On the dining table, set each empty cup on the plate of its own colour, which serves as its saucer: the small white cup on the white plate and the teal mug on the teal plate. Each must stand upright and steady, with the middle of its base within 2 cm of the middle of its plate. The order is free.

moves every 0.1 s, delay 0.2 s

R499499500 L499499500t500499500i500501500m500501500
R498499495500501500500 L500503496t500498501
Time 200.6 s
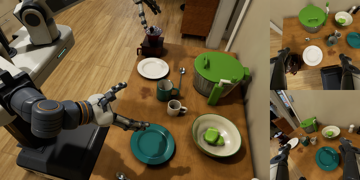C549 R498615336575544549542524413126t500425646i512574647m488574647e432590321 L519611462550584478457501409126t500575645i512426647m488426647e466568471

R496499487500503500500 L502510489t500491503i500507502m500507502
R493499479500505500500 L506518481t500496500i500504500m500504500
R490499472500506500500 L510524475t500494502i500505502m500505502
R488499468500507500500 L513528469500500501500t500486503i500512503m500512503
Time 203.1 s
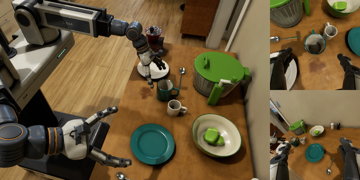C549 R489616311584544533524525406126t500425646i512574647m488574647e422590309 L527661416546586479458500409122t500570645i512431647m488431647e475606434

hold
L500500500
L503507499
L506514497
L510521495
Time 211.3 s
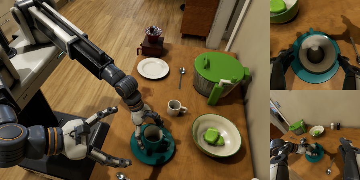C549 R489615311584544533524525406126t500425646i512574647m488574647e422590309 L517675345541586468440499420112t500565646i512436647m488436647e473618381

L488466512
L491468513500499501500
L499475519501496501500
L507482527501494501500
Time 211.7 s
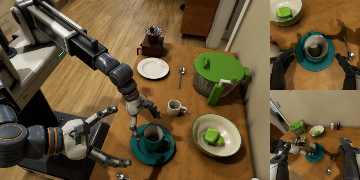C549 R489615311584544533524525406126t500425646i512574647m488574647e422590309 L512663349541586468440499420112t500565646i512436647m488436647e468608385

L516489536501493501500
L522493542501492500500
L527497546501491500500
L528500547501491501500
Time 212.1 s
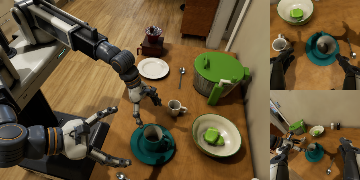C549 R489615311584544533524525406126t500425646i512574647m488574647e422590309 L518658363542586473448499415112t500565646i512436647m488436647e471604394

L529503545501492501500
L527505541501492500500
L525508535501492500500
L522511529501493500500
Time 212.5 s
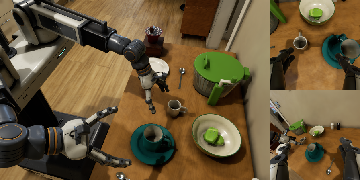C549 R489615311584544533524525406126t500425646i512574647m488574647e422590309 L529659381544587479458499409112t500565646i512436647m488436647e480604405

L517514519500495500500
L512515511500496500500
L506510504
hold
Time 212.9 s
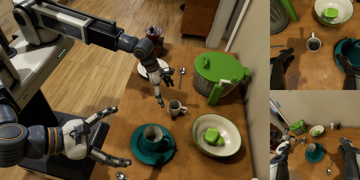C549 R489615311584544533524525406126t500425646i512574647m488574647e422590309 L536664389545587482464499407112t500565646i512436647m488436647e485608410

hold
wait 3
L499499500
hold
hold
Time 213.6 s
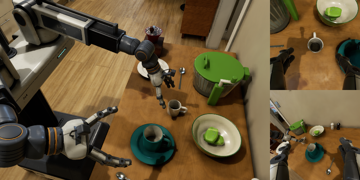C549 R489615311584544533524525406126t500425646i512574647m488574647e422590309 L537666390545587483466500406112t500565646i512436647m488436647e487610410

hold
L503506498
L507513497
L511521495
L513523495500499499500
L513523496
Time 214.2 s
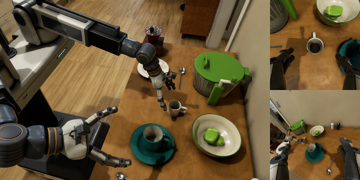C549 R489615311584544533524525406126t500425646i512574647m488574647e422590309 L539670389545588483466500406112t500565646i512436647m488436647e488612409

L511520496
L508516497
L506512498
L503506500
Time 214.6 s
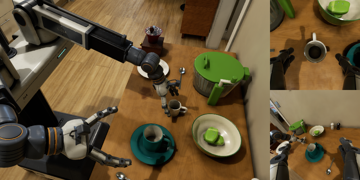C549 R489615311584544533524525406126t500425646i512574647m488574647e422590309 L545680387546587484466500406112t500565646i512436647m488436647e494622406

hold
hold
hold
L501501500t500492500i500508500m500508500
L503503499t500488500i500511500m500511500
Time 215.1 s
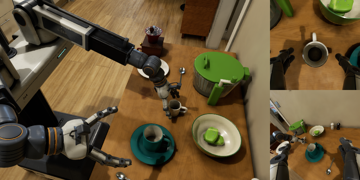C549 R489615311584544533524525406126t500425646i512574647m488574647e422590309 L546682386546587484466500406112t500565646i512436647m488436647e495623406

L503504499i500511500m500511500
L502502500t500493500i500511500m500511500
Lt500496500i500511500m500511500
Lt500496500i500511500m500511500
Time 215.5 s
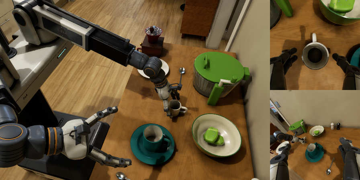C549 R489615311584544533524525406126t500425646i512574647m488574647e422590309 L547683386546587484466500406093t500555646i512445647m488445647e496625406

Lt500494500i500512500m500511500
Lt500492500i500512500m500512500
Lt500491500i500512500m500512500
Lt500491500i500512500m500512500
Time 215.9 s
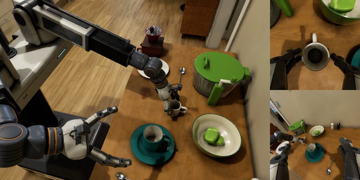C549 R489615311584544533524525406126t500425646i512574647m488574647e422590309 L547683386546587484466500406075t500550646i512458647m488458647e496625406

Lt500492500i500505500m500505500
Lt500493500i500506500m500499500
Lt500491498i500506498m500507498
L500498500t500482496i500514496m500515496
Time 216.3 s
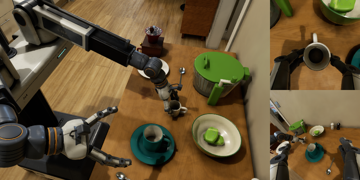C549 R489615311584544533524525406126t500425646i512574647m488574647e422590309 L547683386546587484466500406055t500541646i512469647m488469647e496625406

L500493501t500475494i500521494m500522494
L499486502
L498478504t500474493i500521494m500522494
L498473507
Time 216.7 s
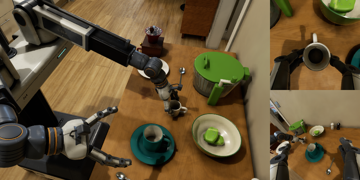C549 R489615311584544533524525406126t500425646i512574647m488574647e422590309 L547683386546587484466500406052t500539645i512470646m488469646e496624406

L497473510
L497477511
L497486508
hold
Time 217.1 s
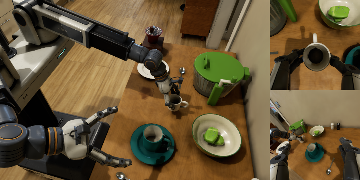C549 R489615311584544533524525406126t500425646i512574647m488574647e422590309 L546674388546587484466500406052t500539645i512470646m488470646e495617408

L499498501
hold
hold
L497497509500498500500
L494496519500496500500
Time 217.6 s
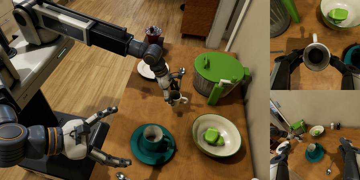C549 R489615311584544533524525406126t500425646i512574647m488574647e422590309 L546670390546587484466500406052t500539645i512470646m488470646e494614410

L491495531500493500500
L490496537500491500500
L488497544500489500500
L487499549500487500500
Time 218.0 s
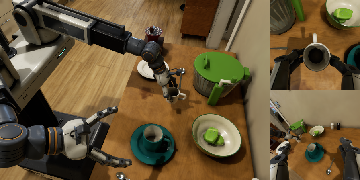C549 R489615311584544533524525406126t500425646i512574647m488574647e422590309 L544670397547587486471500404052t500539645i512470646m488470646e492613414

L486499551501486500500
L486500551501486500500
L486500551500485500500
L486501552500485500500
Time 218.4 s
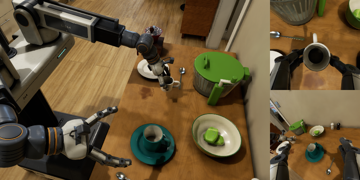C549 R489615311584544533524525406126t500425646i512574647m488574647e422590309 L538669418549587495490500400052t500539645i512470646m488470646e484613429

L486501551501485500500
L487502550501485500500
L487502548500484500500
L488503545500485500500
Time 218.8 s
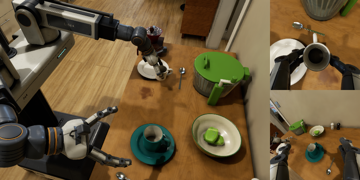C549 R489615311584544533524525406126t500425646i512574647m488574647e422590309 L533670437549587504508500400052t500539645i512470646m488470646e479613438

L489505540501486500500
L491506534501487500500
L493508526501488500500
L495510518500489500500
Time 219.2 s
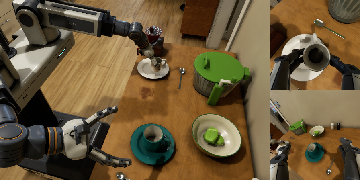C549 R489615311584544533524525406126t500425646i512574647m488574647e422590309 L529672455547587514529500404052t500539645i512470646m488470646e475614448

L497514510500493501500
L498516504
L499514501
L499510500
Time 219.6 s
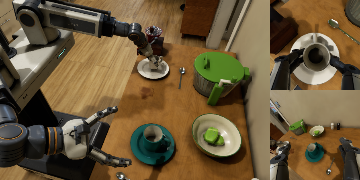C549 R489615311584544533524525406126t500425646i512574647m488574647e422590309 L526677463544587520542500409052t500539645i512470646m488470646e475618451

L499504500
L499501500
hold
hold
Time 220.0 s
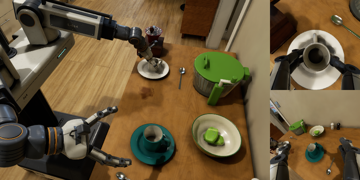C549 R489615311584544533524525406126t500425646i512574647m488574647e422590309 L526682464543588521542500409052t500539645i512470646m488470646e476622451

hold
L500500500t500487498i500511498m500511498
L500501500t500501500i500501500m500501500
Lt500501500i500498500m500499500
Lt500502500i500497500m500497500
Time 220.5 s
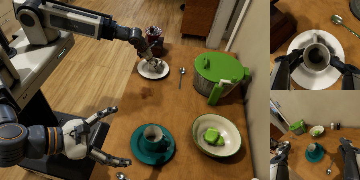C549 R489615311584544533524525406126t500425646i512574647m488574647e422590309 L526682464543588521542500409052t500539645i512470647m488470646e476622451

Lt500503500i500496500m500496500
Lt500507500i500488500m500488500
Lt500515500i500481500m500481500
L499498500t500521500i500475500m500475500
L498491500t500519501i500477500m500478500
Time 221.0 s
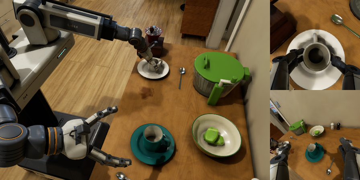C549 R489615311584544533524525406126t500425646i512574647m488574647e422590309 L526683464543588521542500409067t500546645i512462647m488462647e476622451

L498482499t500509500
L497471499t500503500i500493499
L497464497
L497460490500502499500
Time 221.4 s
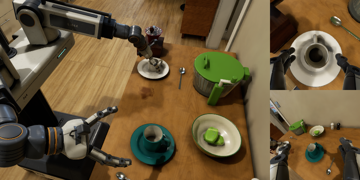C549 R489615311584544533524525406126t500425646i512574647m488574647e422590309 L526678463543588521542500409110t500565646i512437647m488438647e475620451

L498460481500505499500
L500464472500507500500
L502470465500508500500
L503476466500507500500
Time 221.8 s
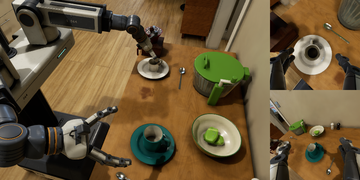C549 R489615311584544533524525406126t500425646i512574647m488574647e422590309 L525661456545587518537500407112t500565646i512436646m488437647e473606447

L502479470500506500500
L501482478500505500500
L500485484
L500491492
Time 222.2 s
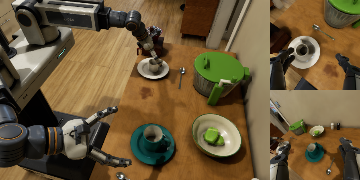C549 R489615311584544533524525406126t500425646i512574647m488574647e422590309 L526653445546587515530501405112t500565646i512436646m488437647e473600440

hold
hold
hold
hold
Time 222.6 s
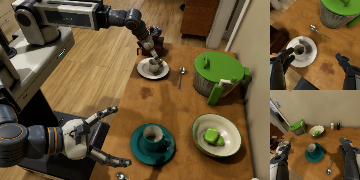C549 R489615311584544533524525406126t500425646i512574647m488574647e422590309 L526651442547587514528501404112t500565646i512436646m488437647e473597437

L499499500
hold
hold
hold
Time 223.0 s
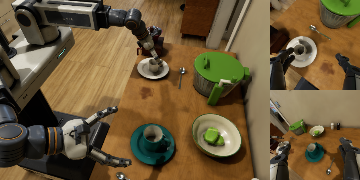C549 R489615311584544533524525406126t500425646i512574647m488574647e422590309 L526651442547587514528501404112t500565646i512436646m488437647e473598437

hold
hold
hold
hold
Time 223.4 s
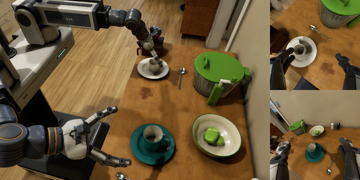C549 R489615311584544533524525406126t500425646i512574647m488574647e422590309 L526651442547587514528501404112t500565646i512436646m488437647e473598437

done
